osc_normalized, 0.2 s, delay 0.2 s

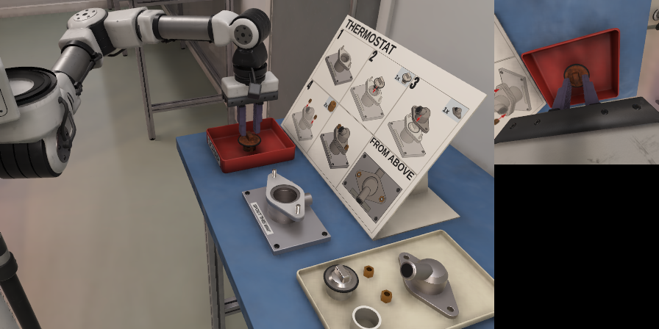R 674 28 62, 0 0 -100, -98 22 0, 22. Camera 231 -688 568, 42 69 -58, 86 -52 0

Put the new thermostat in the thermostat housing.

[-0.016, -0.074, 0.074, 0.000, 0.000, 0.000, 0.60]
